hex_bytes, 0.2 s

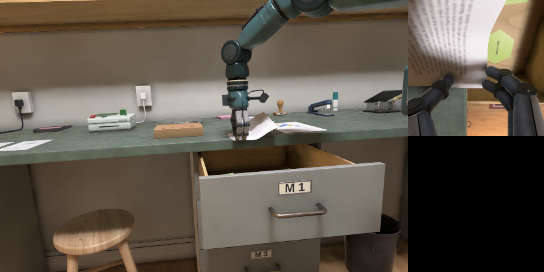R 95 136 727, 0 100 -2, 18 -2 -98, 36, tips 0 -34 122, 10 18 123, -10 14 123. Camera 336, -1 18 98, 100 5 0

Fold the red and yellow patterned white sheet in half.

8027FA7FE7D47FF7FEA9F800800800800800800800800800
